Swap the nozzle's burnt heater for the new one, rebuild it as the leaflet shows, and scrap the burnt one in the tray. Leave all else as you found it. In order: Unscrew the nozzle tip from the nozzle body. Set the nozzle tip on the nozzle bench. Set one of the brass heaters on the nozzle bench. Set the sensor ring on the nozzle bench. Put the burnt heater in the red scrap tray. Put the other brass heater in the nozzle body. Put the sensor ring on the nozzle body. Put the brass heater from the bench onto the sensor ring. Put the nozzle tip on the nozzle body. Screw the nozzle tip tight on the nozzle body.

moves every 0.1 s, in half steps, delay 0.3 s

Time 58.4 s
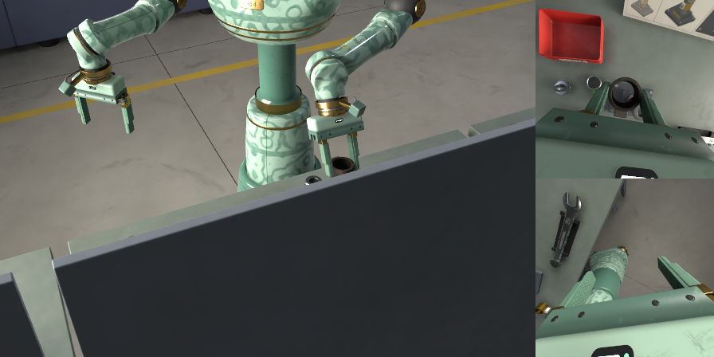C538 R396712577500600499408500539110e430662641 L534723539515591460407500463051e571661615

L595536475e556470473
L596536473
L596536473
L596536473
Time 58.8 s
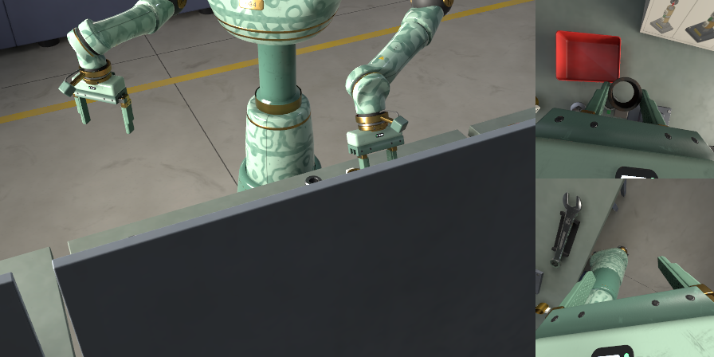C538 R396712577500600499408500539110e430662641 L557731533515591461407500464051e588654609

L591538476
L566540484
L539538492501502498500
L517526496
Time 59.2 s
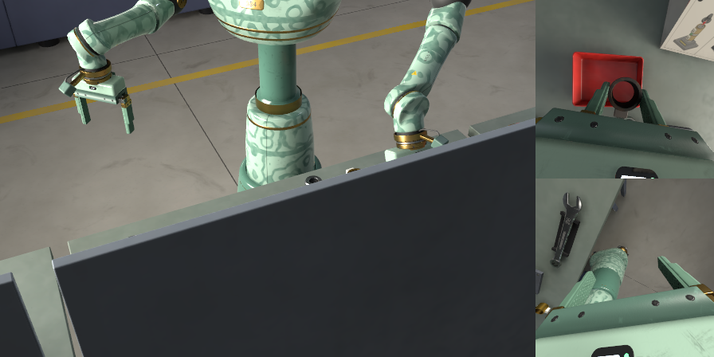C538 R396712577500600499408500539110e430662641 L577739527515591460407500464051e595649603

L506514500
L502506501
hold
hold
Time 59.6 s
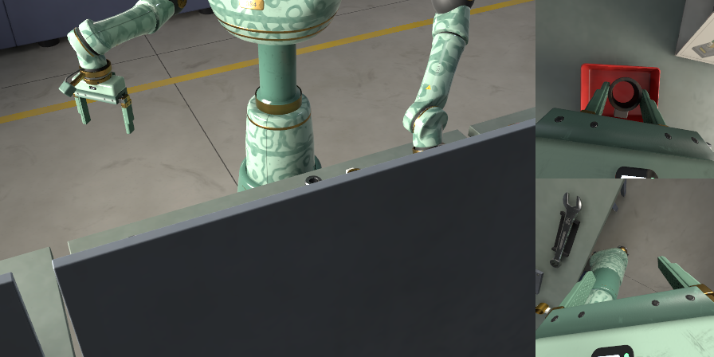C538 R396712577500600499408500539110e430662641 L583745525515591460406500465051e594650600

hold
hold
L498528508
L499558512
L497570510
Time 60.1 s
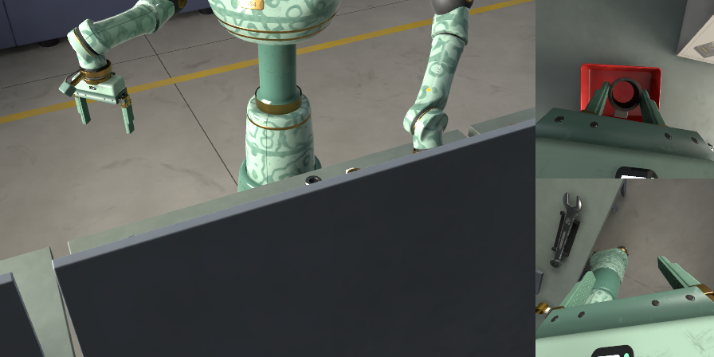C538 R396712577500600499408500539110e430662641 L583746525515591461406500465051e593650599

L498564506
L497546503
L498528501500500500515
hold
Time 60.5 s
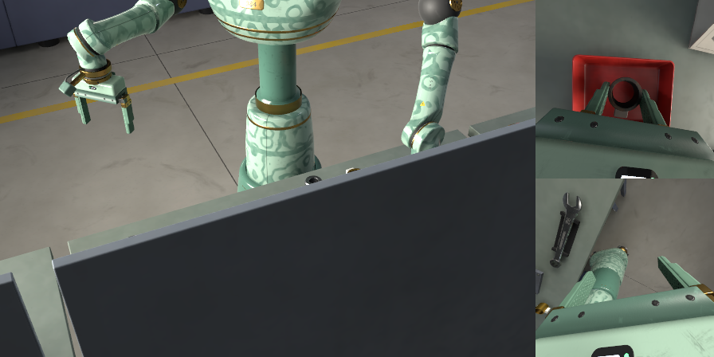C538 R396712577500600499408500539110e430662641 L583757527515591460407500465051e586654597

L499502502
hold
hold
hold
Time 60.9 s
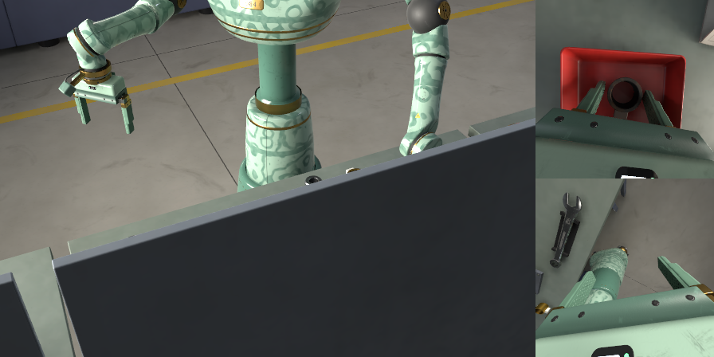C538 R396712577500600499408500539110e430662641 L583763527515590460407500464066e580656593

L502454501
L505410505501496502500e586468549
L515402529505484503500e589460556
L527426556511470505506
L540460585516456508500
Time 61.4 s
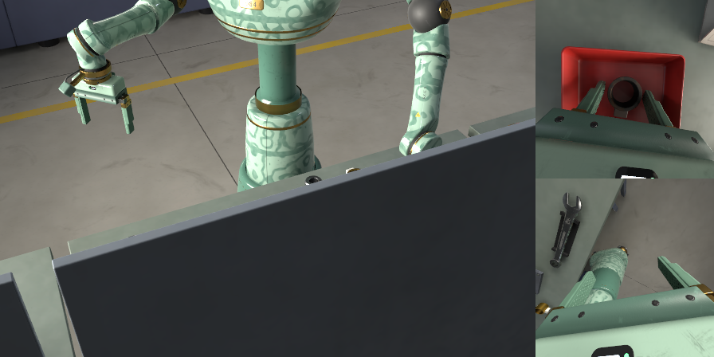C538 R396713577500600499408500539110e430662641 L582760527515591461407500464066e583655595

L548486601519444513500
L550500612519438515500
L549502614518438517500
L549502616516438519500e524472560
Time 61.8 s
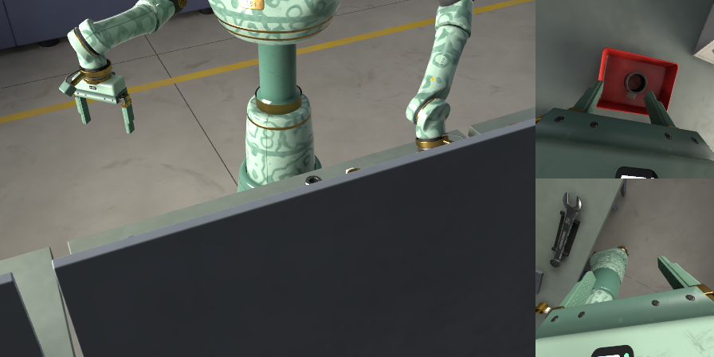C538 R396712577500600499408500539110e430662641 L588744537518594470415500447072e597648607

L547504613513438520500
L546506609510438523500
L541512604509442523500
L529526573506458516500
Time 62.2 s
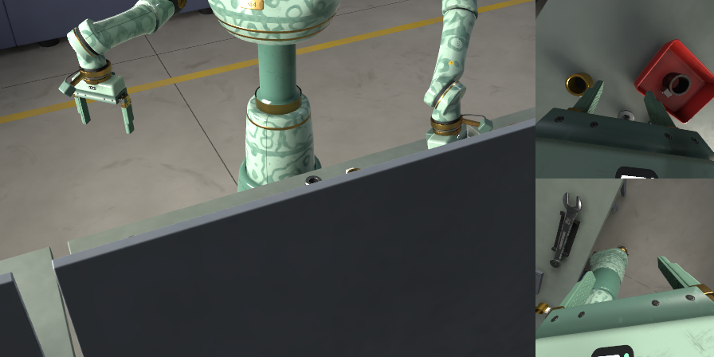C538 R396712577500600499408500539110e430662641 L597744561515598490446500416072e602644620

L516538541502476509500
L506532516501490502500
L502518507
L501508502500500500500
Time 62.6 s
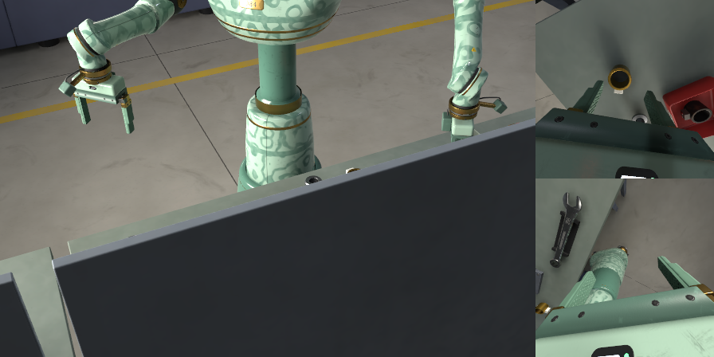C538 R396712578500600499408500539110e430662641 L606749582501600500485500401072e603640630

hold
hold
hold
hold
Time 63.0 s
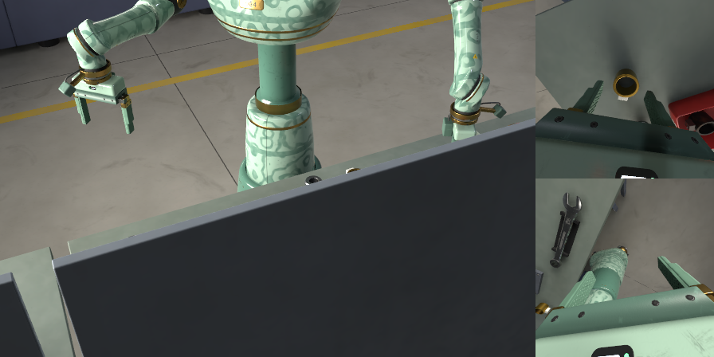C538 R396712577500600499408500539110e430662641 L607752583500600500488500401072e602641629

L496528499500496500500
L492554498500492500500
L492556498
L496540499
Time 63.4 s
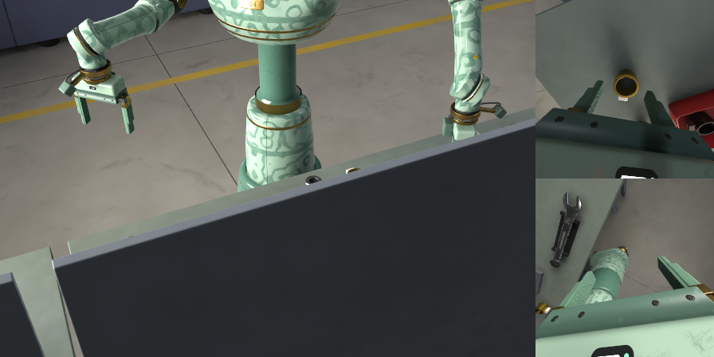C538 R396712577500600499408500539110e430662641 L607753583500600500488500401072e602641629

L500520500
hold
L502500501
L502500501500500500467
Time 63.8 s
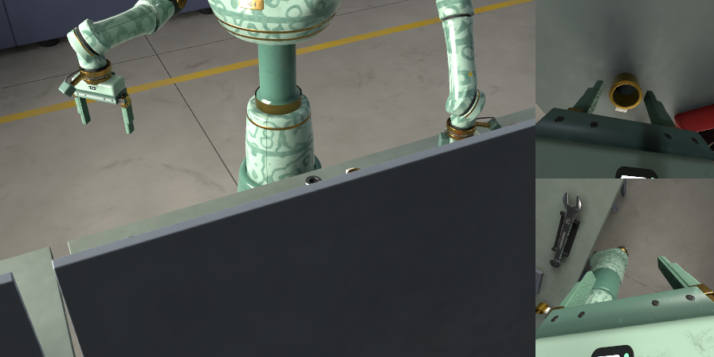C538 R396712577500600499408500539110e430662641 L606763583500600500492500400072e596648623

L500500500
hold
hold
hold
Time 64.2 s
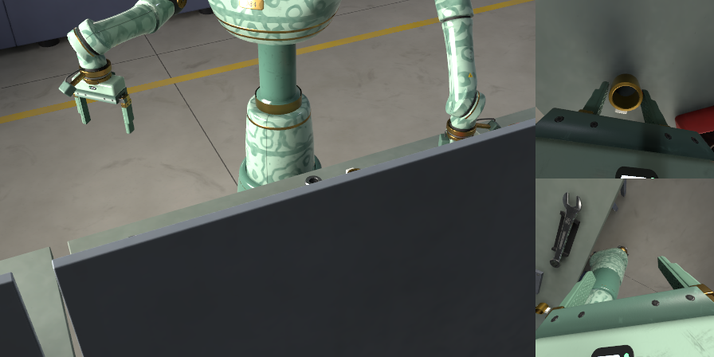C538 R396712577500600499408500539110e430662641 L606763583500600500491500400051e595648622

hold
L496454499
L489412495500504500500
L471398486500514500500
L446410478499524502500
L424430466500534500500
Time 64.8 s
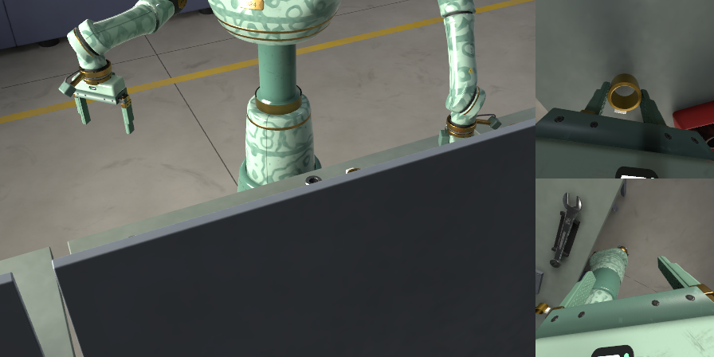C538 R396712577500600499408500539110e430662641 L605758583500600500491500400051e597647625

L407452459502540501500
L400464456500542500500
L399468457499542502500
L399470457499542502500
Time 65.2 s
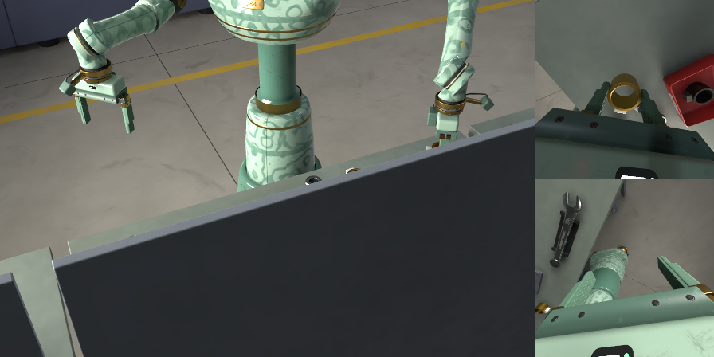C538 R396712577500600499408500539110e430662641 L593741578501600500472500404051e604638632

L399470457499544502500
L397470457500544500500
L397470457500542500500
L397470457499542502500
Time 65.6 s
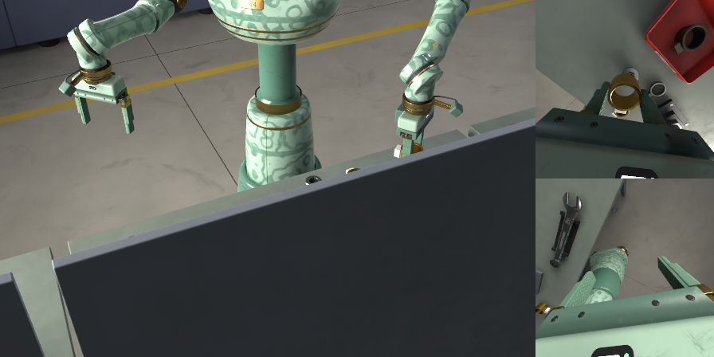C538 R396712577500600499408500539110e430662641 L570734568500600500441500419051e601644623

L399470459501544502500
L401470460502544501500
L403470460500540500500
L422476467499530502500
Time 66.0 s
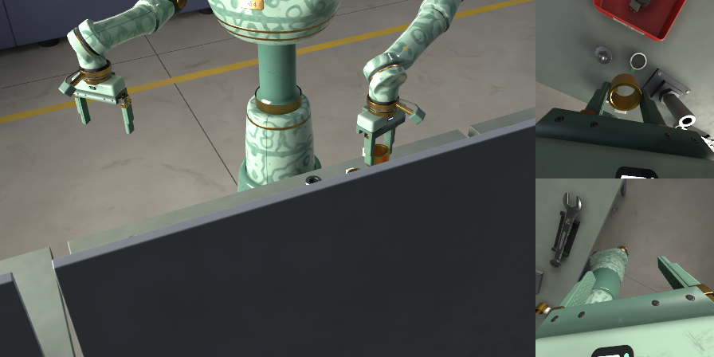C538 R396712577500600499408500539110e430662641 L551729560500600500421500438051e595649615

L444482477499518502500
L468490488499508502500
L483494494499504502500
L494496498
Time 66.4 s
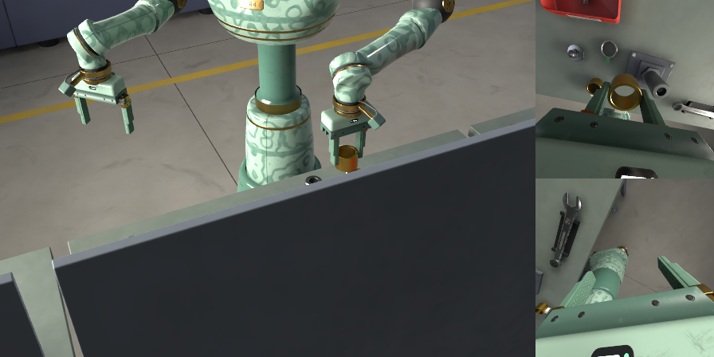C538 R396712577500600499408500539110e430662641 L533724552500600500408500461051e584656603

hold
hold
hold
hold
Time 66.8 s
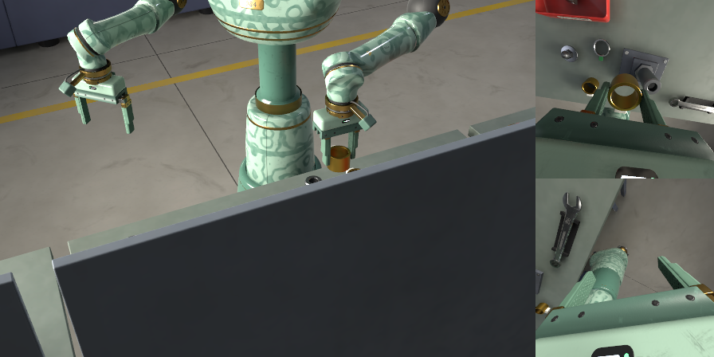C538 R396712577500600499408500539110e430662641 L530723551499600500407499463051e581657601

L468498488
L436500475
L427508471501500498500
L442516477
L466520487
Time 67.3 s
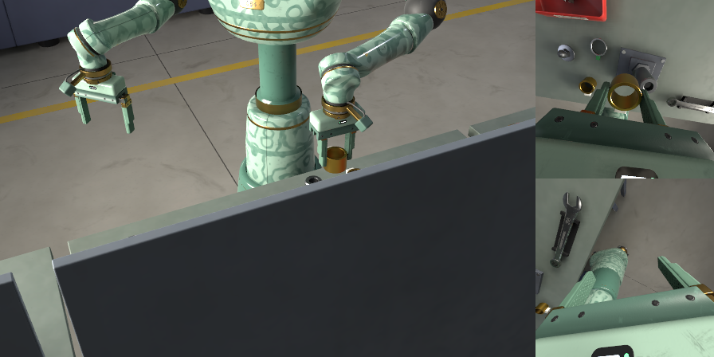C538 R396712577500600499408500539110e430662641 L524723549499600500407499463051e575659598

L490522497
L501520502
L502518501
L498510499
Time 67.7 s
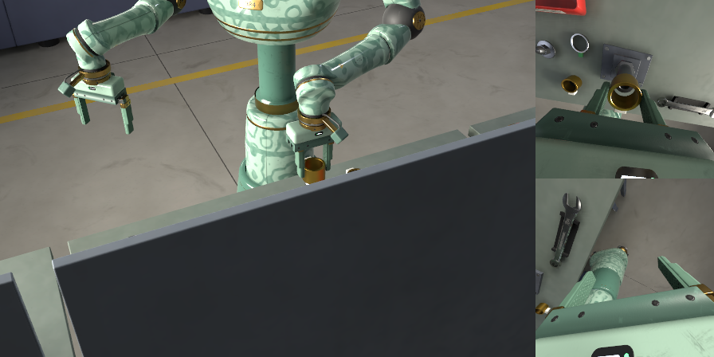C538 R396712577500600499408500539110e430662641 L515727545500600500407501463051e567660594

hold
hold
hold
hold
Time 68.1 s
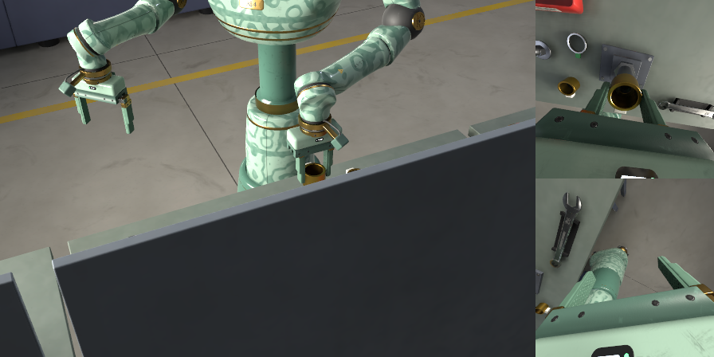C538 R396712577500600499408500539110e430662641 L516730545500600500407500463051e567660594

hold
L500524500
L500550500
L499562502
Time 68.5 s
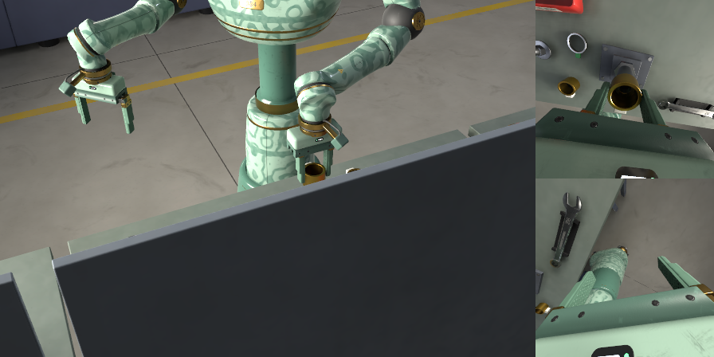C538 R396712577500600499408500539110e430662641 L516730545500600500407500463051e567660594

L499560502
L502556501
L502552501
L500538500
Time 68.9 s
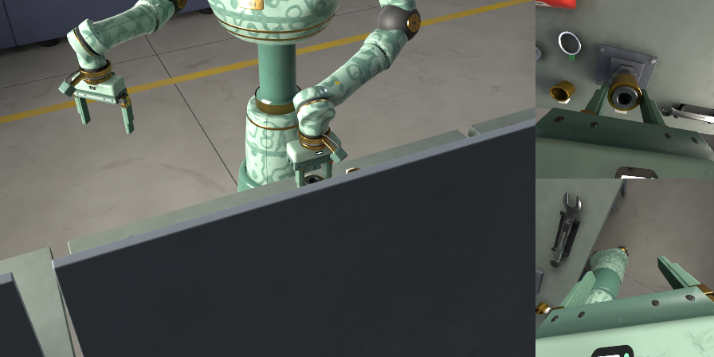C538 R396712577500600499408500539110e430662641 L516740545500600500407500463051e564660593

L499522502500500500521
L499508502
hold
hold
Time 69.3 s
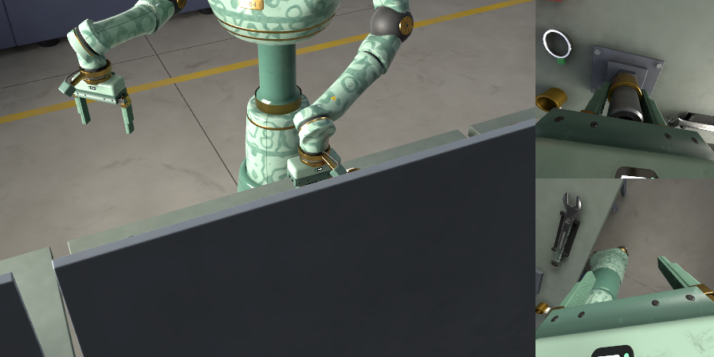C538 R396712577500600499408500539110e430662641 L516750545500600500407500463052e560661591

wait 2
L502456501e527498507
L502412501e544498515
L506390502e545496518
L516398502
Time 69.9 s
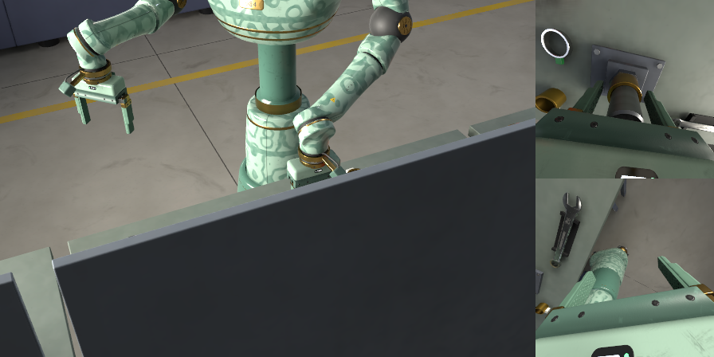C538 R396712577500600499408500539110e430662641 L516750545500600500407500463072e561660591

L550430505
L586472510
L604508514
L604532514500500500497
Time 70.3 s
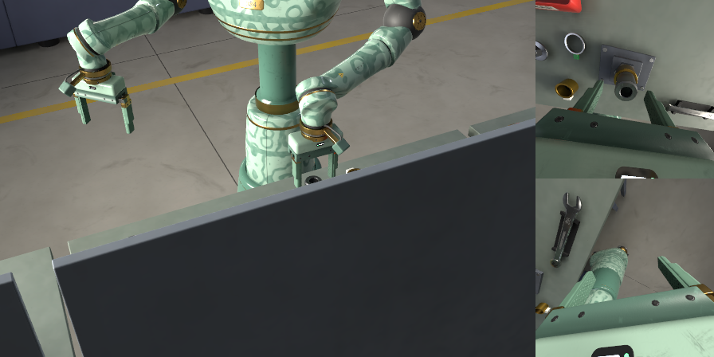C538 R396712577500600499408500539110e430662641 L517731545499600500407499463072e568660594

L588558512
L572578508
L560590507
L552590507
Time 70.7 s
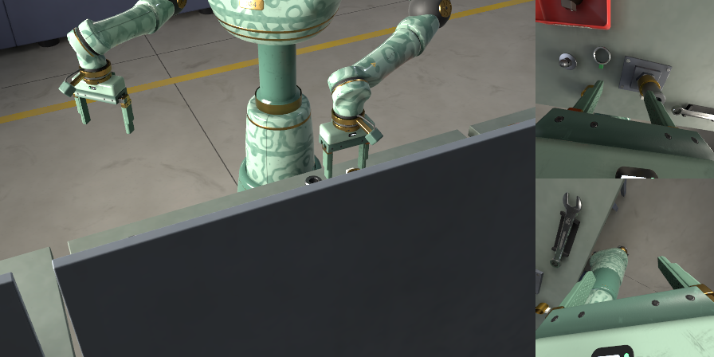C538 R396712577500600499408500539110e430662641 L536730548500600500407500463069e583656599

L534578505
L518560503
L506538502
L501520502
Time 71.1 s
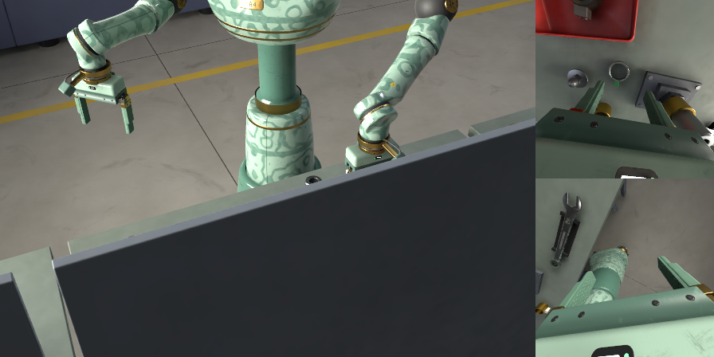C538 R396712577500600499408500539110e430662641 L549748549500600500407500463069e585655599

L498508501
hold
L500500500
hold
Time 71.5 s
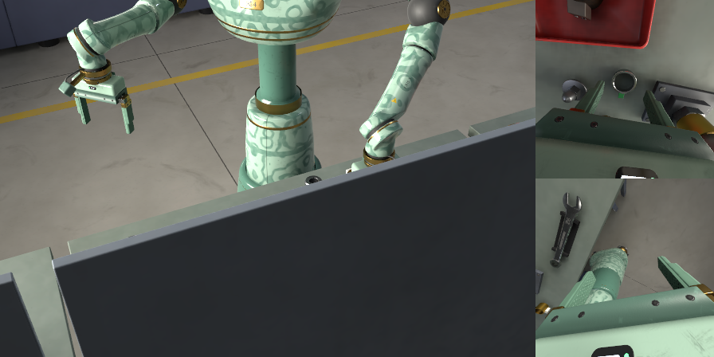C538 R396712577500600499408500539110e431662641 L552758550500600500407500463069e581656597

hold
hold
L504522501500498500500
L508544502500496500500
L506544502
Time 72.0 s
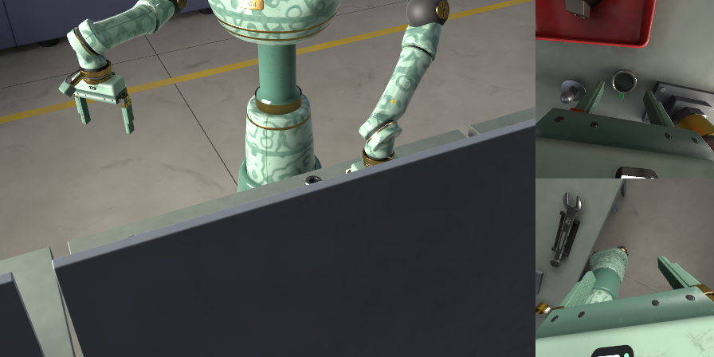C538 R396712577500600499408500539110e430662641 L551758550500600500407500463069e580657597

L502528501
L500514500
hold
hold
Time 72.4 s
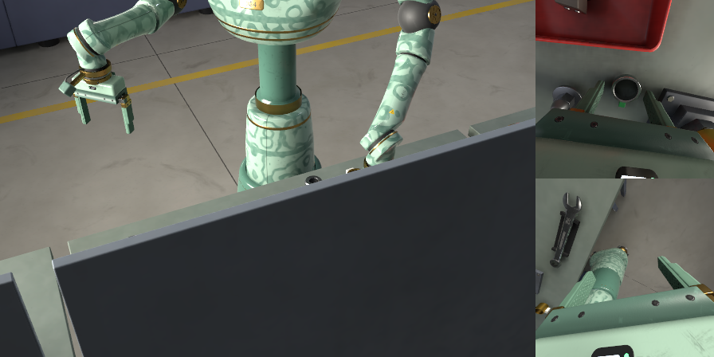C538 R396712577500600499408500539110e430662641 L553766550500600500408500461069e574658594

L500498500500500500468
hold
hold
hold
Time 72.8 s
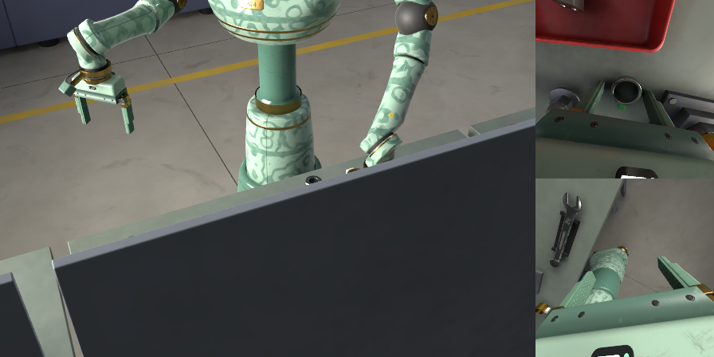C538 R396712577500600499408500539110e430662641 L552767550500600500408500461068e574658594

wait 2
L500456500
L498414499
L488394499
L474398497e546482514
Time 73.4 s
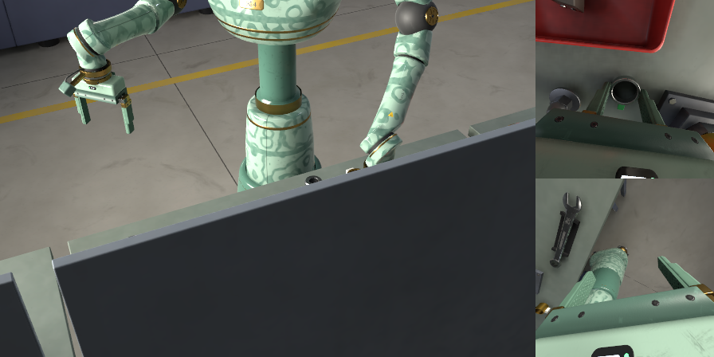C538 R396712577500600499408500539110e430662641 L552767550500600500408500461049e574658594

L456404495
L441412495
L432416493502502501500
L424424491
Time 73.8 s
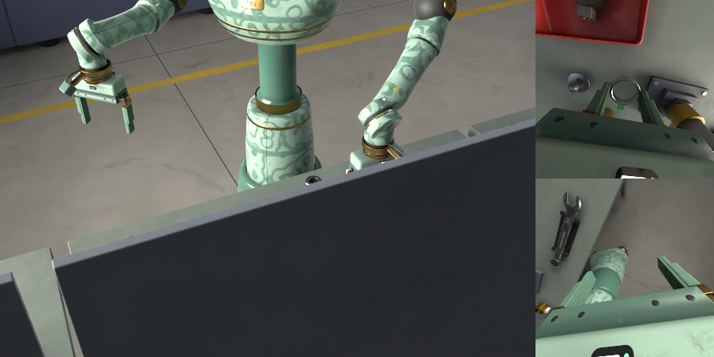C538 R396712578500600499408500539110e431662641 L549745549500600499408499461049e587654600

L412444490
L404464490500502500500
L414488490
L430504492
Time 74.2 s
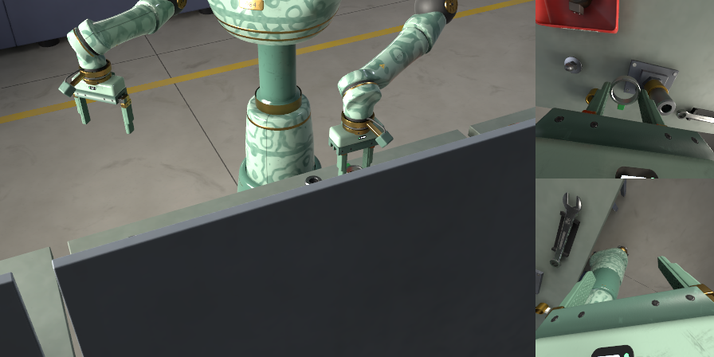C538 R396712577500600499408500539110e431662641 L536730548500600500407500462049e584655599

L456508495
L478504498
L492500500
hold
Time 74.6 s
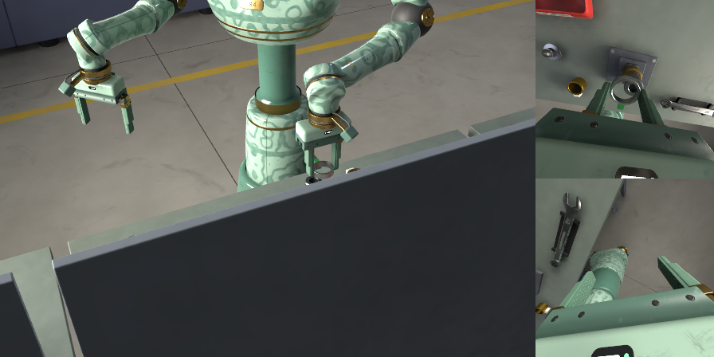C538 R396712577500600499408500539110e431662641 L517727546500600500407500463049e569660595

L498500499
hold
hold
L502498501
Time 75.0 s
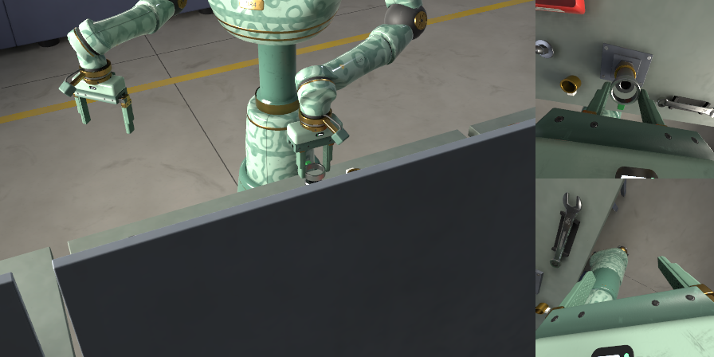C538 R396712577500600499408500539110e431662641 L516727546499600500407500463049e568660594

hold
hold
L499510502
L499520502
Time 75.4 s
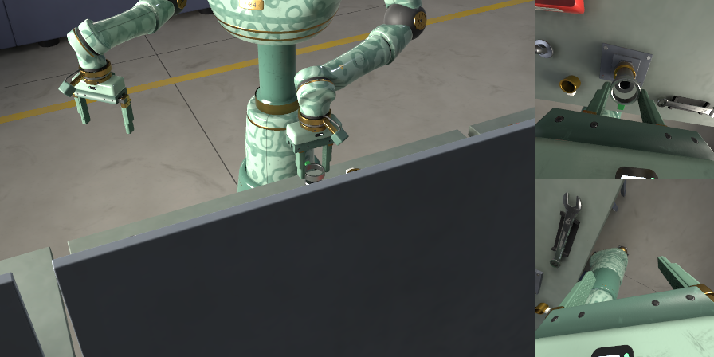C538 R396712577500600499408500539110e431662641 L515727546500600500407500463049e568660594

L499522502
L500516500
L500512500
L500512500
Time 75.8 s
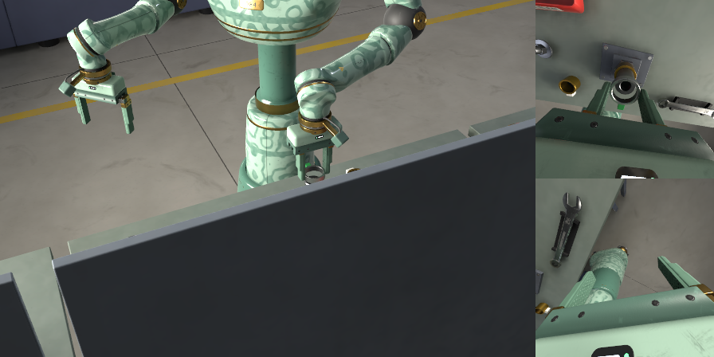C538 R396712577500600499408500539110e431662641 L516730546500600500407500463049e567660594

L499508502
hold
hold
hold
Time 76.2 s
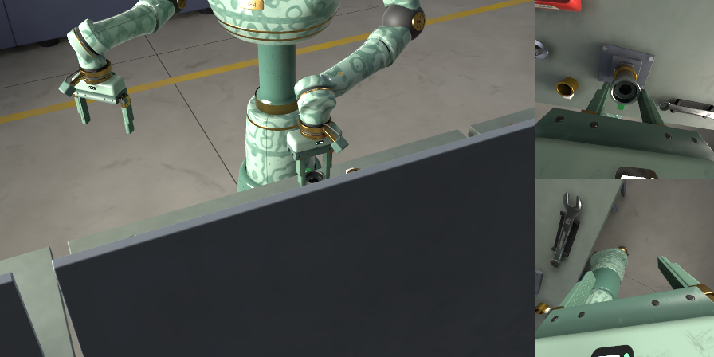C538 R396712577500600499408500539110e431662641 L516733546500600500407500463049e567660594

L500520500
L500542500
L500548500
L499540502
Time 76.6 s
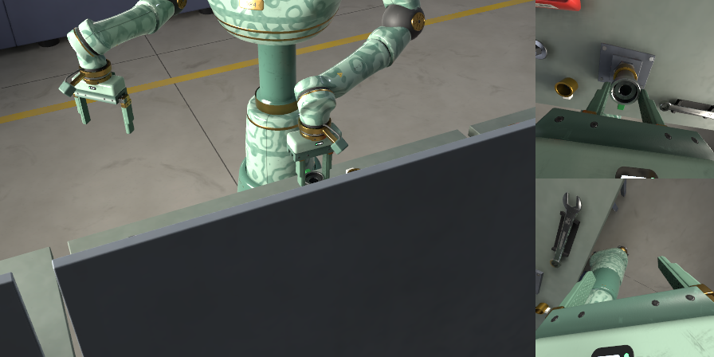C538 R396712577500600499408500539110e431662641 L515735546500600500407500463049e566660594

L500528500
L500518500500500500521
hold
hold
